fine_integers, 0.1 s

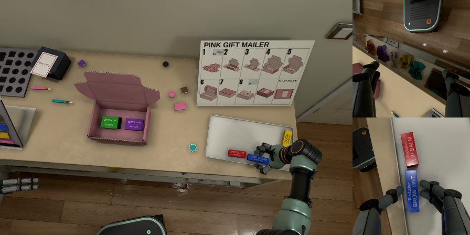R 367 -659 25, 15 29 -94, 90 -44 1, 33, tips 0 -24 144, 12 26 146, -12 26 146. L 418 241 88, -1 -46 -89, 1 89 -46, 126, tips 0 75 145, 12 -74 147, -12 -74 147. Base. Camera 252 -298 1004, 34 -6 -94, -19 -98 0
36702,-65917,2527,-24915,-15572,-4257,3330,0,-2446,14435,1152,2578,14635,-1151,2610,14609,41842,24103,8829,-257,-30447,7493,12610,0,7484,14543,1151,-7367,14663,-1152,-7427,14684,0,0,0

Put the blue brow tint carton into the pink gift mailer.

36584,-65941,2352,-24923,-15558,-4252,3237,0,-2728,14524,1151,2122,14633,-1151,2212,14637,41840,24084,8835,-260,-30454,7485,12610,0,7475,14548,1151,-7358,14670,-1151,-7418,14691,8,-2,-1
